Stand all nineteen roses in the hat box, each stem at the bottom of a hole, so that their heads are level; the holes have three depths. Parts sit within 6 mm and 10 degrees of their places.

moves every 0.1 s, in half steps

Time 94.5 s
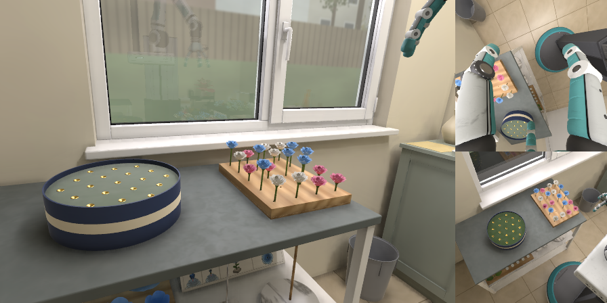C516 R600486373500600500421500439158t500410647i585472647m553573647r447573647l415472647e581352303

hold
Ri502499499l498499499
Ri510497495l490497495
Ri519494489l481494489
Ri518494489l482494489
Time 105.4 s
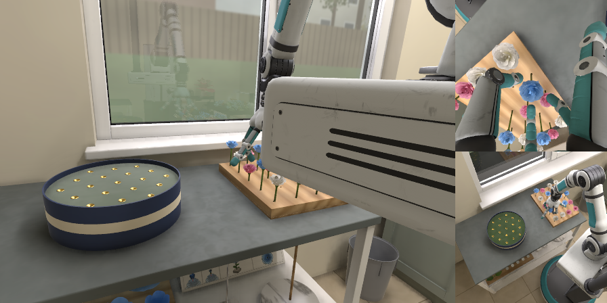C516 R528558425495600502462497592056t500465647i611464631m522530647r478530647l389464631e547409372

Rt500505500m497496500r502497500
Rt500505500m497495500r503496500
Rt500505500m497495500r503495500
Rt500505500m497495500r503496500
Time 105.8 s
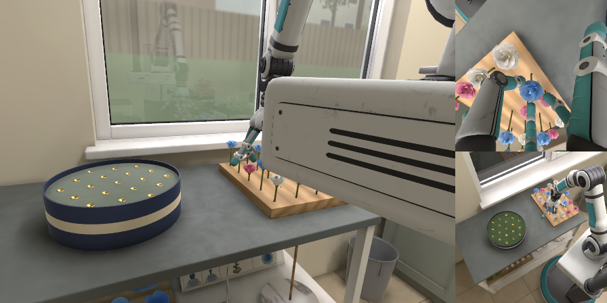C516 R528558425495600502462497592044t500471647i611464631m518525647r481525647l389464631e547409372

Rt500505500m496495500r503496500
Rt500505500m496495500r503496500
Rt500500499m499499500r503496500
R503500499t500503498m498497498r502498499
Rt500507497i499500501m496494497r503496498l501500501
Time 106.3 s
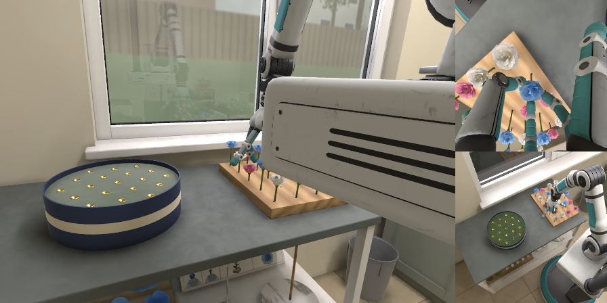C516 R528558425495600502462497592040t500473647i611464631m517523648r483523647l389464631e547409372

Rt500508497i496501504l504501504
Rt500506498i494502505m496496498r502497498l506502505
hold
Ri496502503l504502503
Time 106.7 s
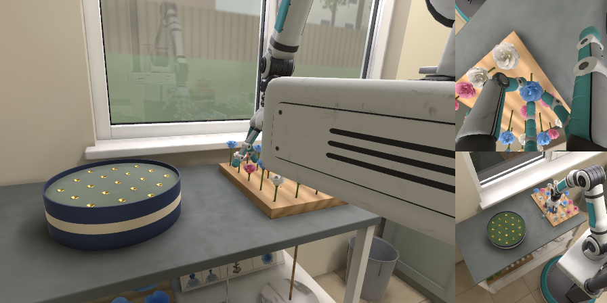C516 R528558425495600502462497592039t500474647i606465635m516523647r483523647l394465635e547409372

Ri496502503m497495498r503497498l504502503
R501498498i495502503l505501503
R501490498i495501503l505501503
R504478498i495501503l504501503
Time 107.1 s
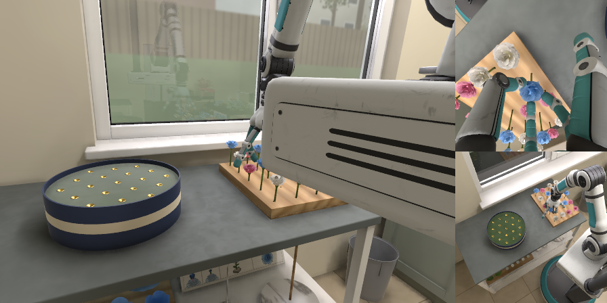C516 R528556425495600502462497592039t500474647i600468639m517522647r483523646l400467639e548408372

R504466498i496501502l504501502
R503454499
R504442498
R504434498
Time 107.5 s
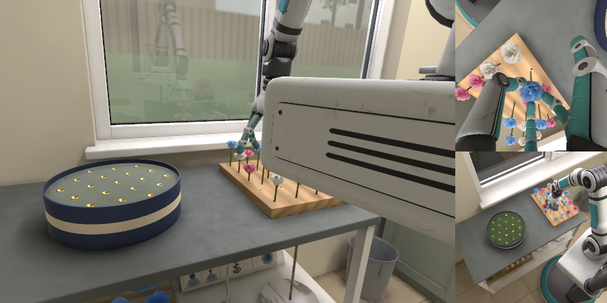C516 R528546425495600502462496592039t500474647i596469641m517522647r483523646l404468641e550403365

R490428494498496499500
R470428491498492499500
R446444485500486500500t500506497i499500501m496495497l501501501
R427462478500480500500t500507497i497501502m496494497r504496498l503501502
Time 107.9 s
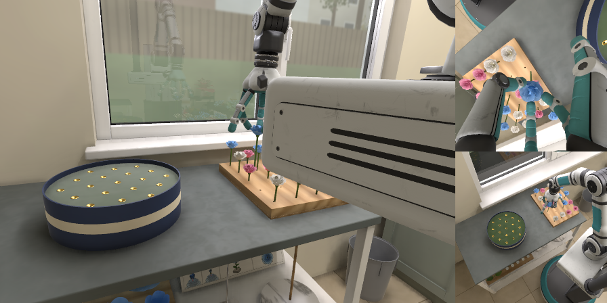C516 R520532422496600501454497589038t500474647i596469641m517522647r483523646l404469641e550397356

R417472478499478497500i496502503l504502503
R416478480499478497500i495502503l505502503
R418482477500476500500l504502502
R419482475500476500500i497501501l503501502
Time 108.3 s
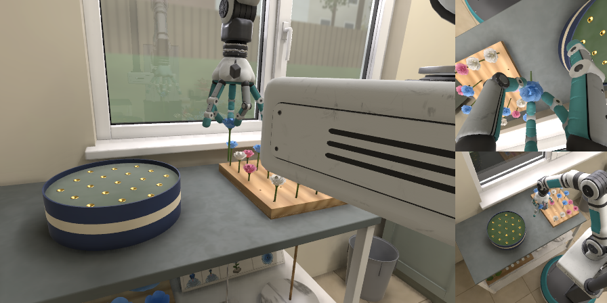C516 R501528417497600501439498579038t500474646i591471644m517522647r483523646l409471644e544397352

R419484475500478500500
R417488478500478500500
R417494481498478499500
R417500481500478500500
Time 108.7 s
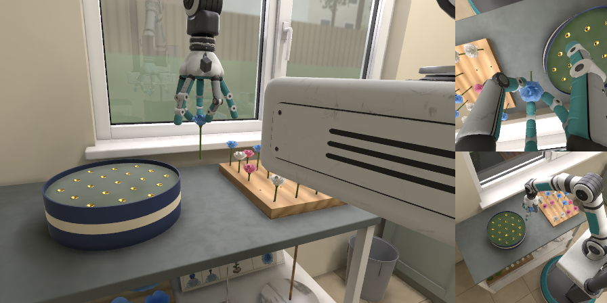C516 R482526413499600500427499568038t500474646i590471645m517522647r483523646l410471645e536399352

R418502477500478500500
R418500477499478502500
R416500476499478502500
R416500476500478500500
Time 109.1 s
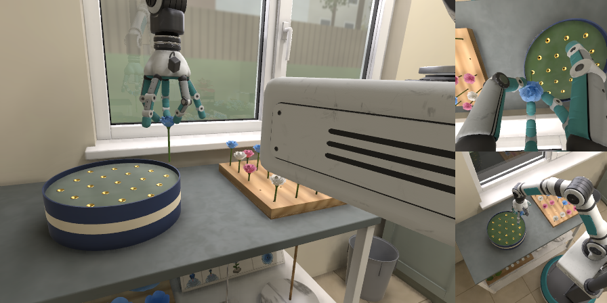C516 R463527407499600500416499554038t500474646i590471645m517522647r483523646l410471645e526404352

R417502474500478500500
R422504474500478500500
R429504477500480500500
R436502481500484500500
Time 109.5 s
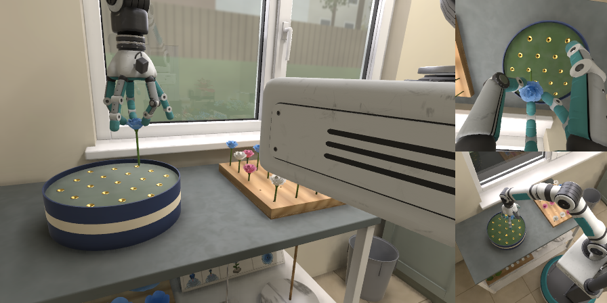C516 R445528402501600500409501541038t500474646i590471645m517522647r483523646l410471645e517410352

R447498483500488500500
R456498487
R469498490
R480498494
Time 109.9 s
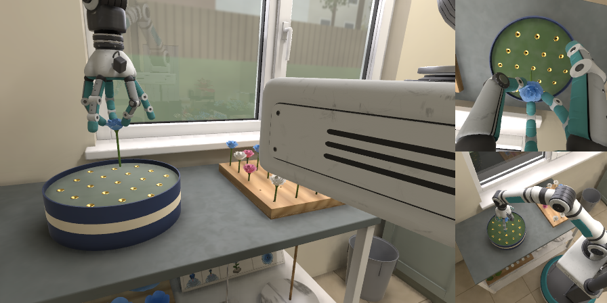C516 R436528400501600500407501537038t500474646i590471645m517522647r483523646l410471645e511414351

R492498497
hold
hold
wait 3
R504498500
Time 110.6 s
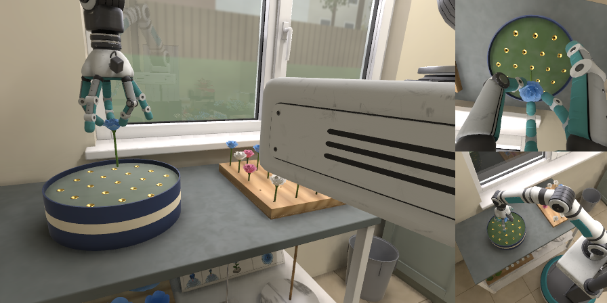C516 R435528399501600500407501537038t500474646i590471645m517522647r483523646l410471645e510415351

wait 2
R503496499
hold
R503502499
R500510500
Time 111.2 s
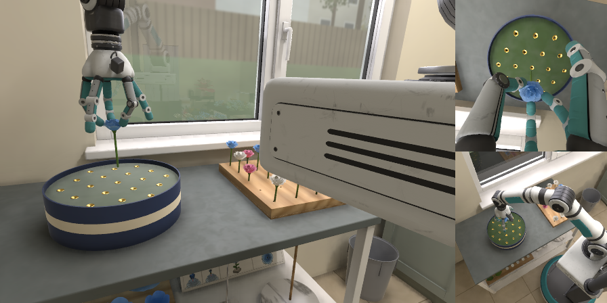C516 R435529400501600500407501537038t500474646i590471645m517522647r483523646l410471645e510415351

R500522500i499500501r503495498l499500499
R498532499
R498532499
R498524499l501500500
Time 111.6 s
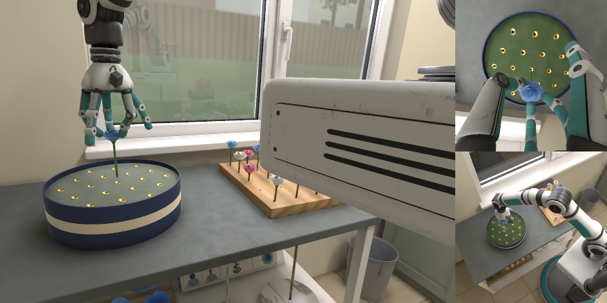C516 R434535400501600500407501537038t500474646i589471645m517522647r483523646l409471644e508418353

R501514498
hold
hold
hold
R504500500
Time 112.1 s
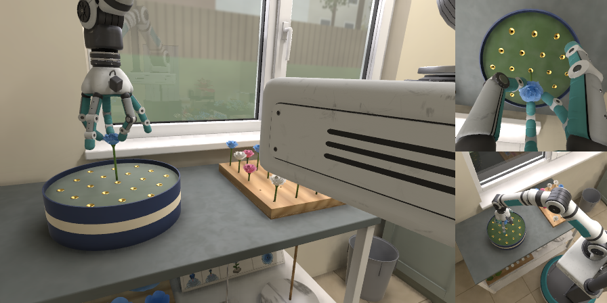C516 R434537399500600500407500537038t500474646i589471645m517522647r483523646l411471645e507419353

R504502500
R506504499
R504504498
R503504499
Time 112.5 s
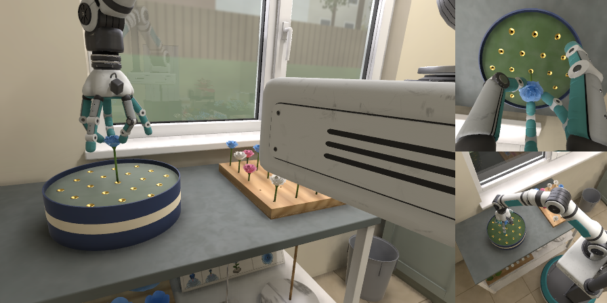C516 R434538399501600500407501537038t500474646i589471645m517522647r483523646l411471645e507420353

R503504499
R503504499
R503506499
R503506499
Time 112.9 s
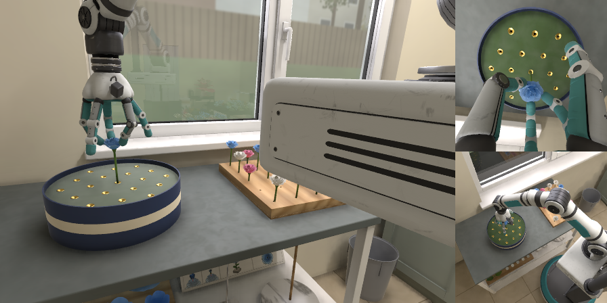C516 R434540399501600500407501537038t500474646i589471645m517522647r483523646l411471645e506420353

R503506499
R504506498
R503506499
R501504498
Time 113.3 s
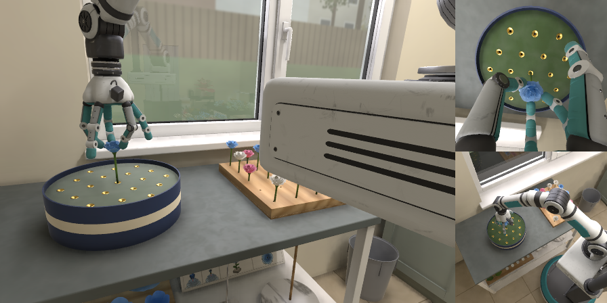C516 R434541399501600500407501537038t500474646i589471645m517522647r483523646l411471645e506421354

R501504498
R503506499
R504506500
R504504500
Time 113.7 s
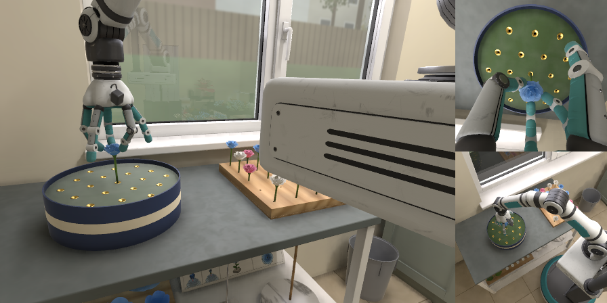C516 R434543399501600500407501537038t500474646i589471645m517522647r483523646l411471645e505422354

R503504499
R503506499
R503506499
R504506500
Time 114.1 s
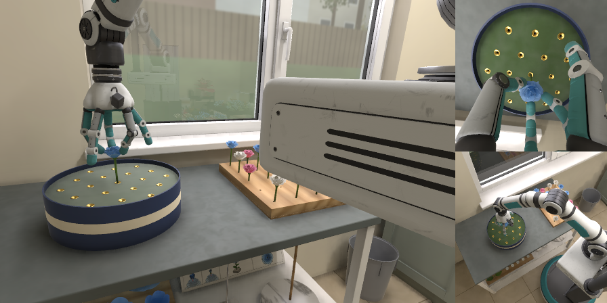C516 R434545399501600500407501537038t500474646i589471645m517522647r483523646l411471645e505423354

R503504499
R503504499
R503504499
R503506499
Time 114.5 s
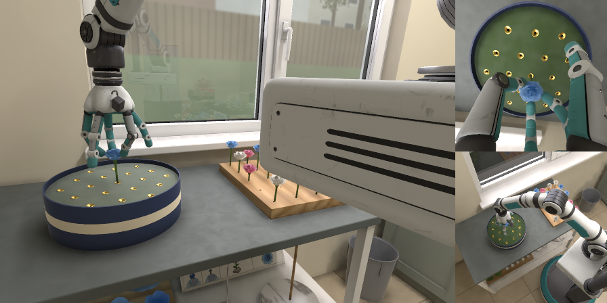C516 R434546399501600500407501537038t500474646i589471645m517522647r483523646l411471645e504423355

R503506499
R503504499
R503504499
R503504499
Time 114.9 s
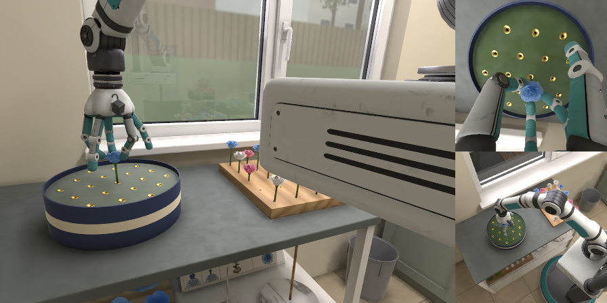C516 R434548399501600500407501537038t500474646i589471645m517522647r483523646l411471645e504424355

R502506501
R502506501
R501506498
R501504498
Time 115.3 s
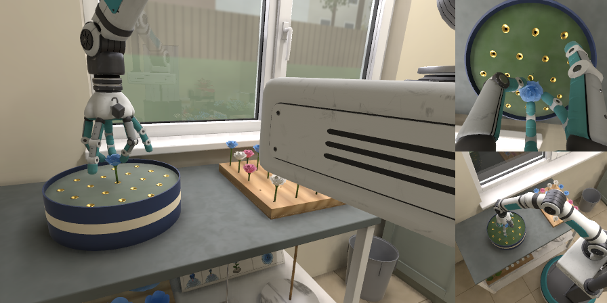C516 R434550399501600500407501537038t500474646i589471645m517522647r483523646l411471645e503425355

R503504499
R503498499i501500499r504497498
Rl499500500
hold
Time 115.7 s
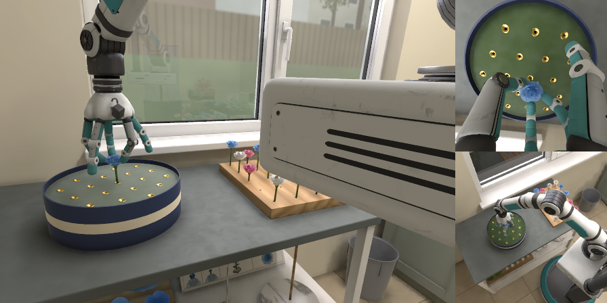C516 R434550399501600500407501537038t500474646i589471645m517522647r483523646l410471645e503426355

Rr504496498
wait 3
R503500502
hold
R503502502
R503502502
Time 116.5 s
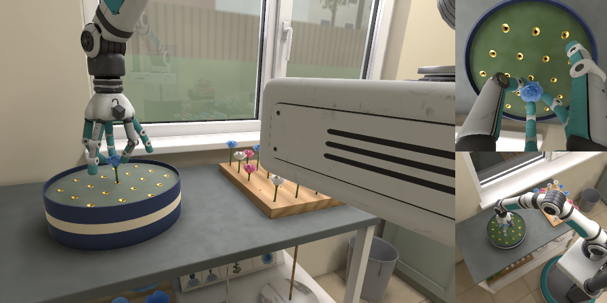C516 R434550400501600500407501537038t500474646i590471645m517522647r483523646l410471645e503426356

R503502499
R503502499
R503502499
R503502499
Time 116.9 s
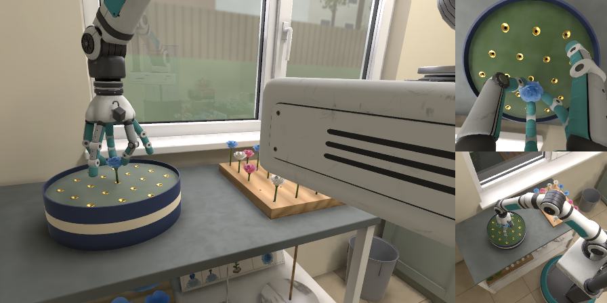C516 R434551400501600500407501537038t500474646i590471645m517522647r483523646l410471645e503426356

R503502499
R503502499i499500501m495494497l501500500
R503502499
R503502499
